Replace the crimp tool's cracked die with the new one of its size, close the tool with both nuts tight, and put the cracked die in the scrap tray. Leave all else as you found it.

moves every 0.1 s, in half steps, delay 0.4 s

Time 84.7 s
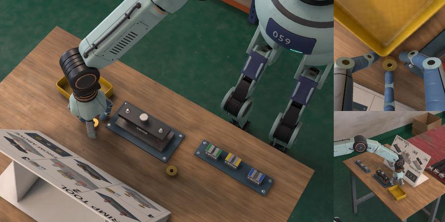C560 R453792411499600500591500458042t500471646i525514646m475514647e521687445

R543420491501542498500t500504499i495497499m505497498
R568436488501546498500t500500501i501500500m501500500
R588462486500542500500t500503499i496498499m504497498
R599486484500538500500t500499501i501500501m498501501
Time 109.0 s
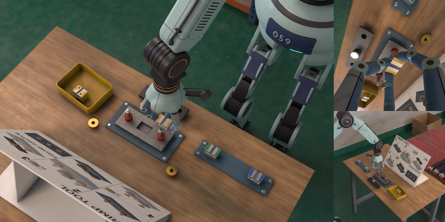C560 R499770403501600500444500417023t500494644i524513646m477513646e547645441

R500526500
hold
hold
hold
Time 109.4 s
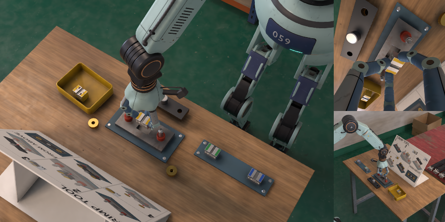C560 R489778408501600500444501417023t500494645i524513646m477513646e539653441

R502504501498502496500
R502508501498502492500
R500508500499502490500i485496494
R497508501501502491500
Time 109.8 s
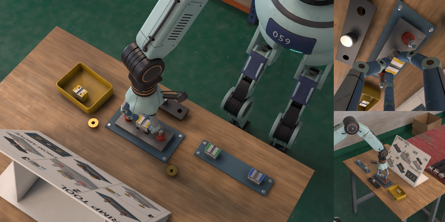C560 R489782408500600500444500417023t500494645i524513646m477513646e538655441

R498506499501500494500
R498506499
R498504499500500500500
R496500500
